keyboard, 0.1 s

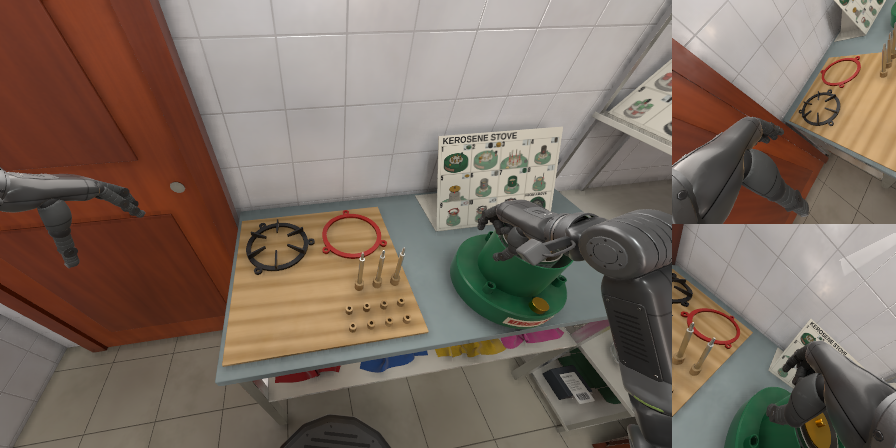R 315 398 352, -3 96 27, -19 -27 94, 36, tips 15 11 125, 15 81 126, 6 43 75, -10 40 66, -21 39 60. L -385 319 296, 0 100 1, -34 1 -94, 96, tips 15 12 123, 21 -106 124, 4 -106 125, -13 -107 122, -28 -104 102. Base. Head 5 45. Camera 632, 0 71 71, 100 0 0

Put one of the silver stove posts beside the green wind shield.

R> a27 f5 w7 k2 x14 thumb 0 2 0 index 0 -4 0
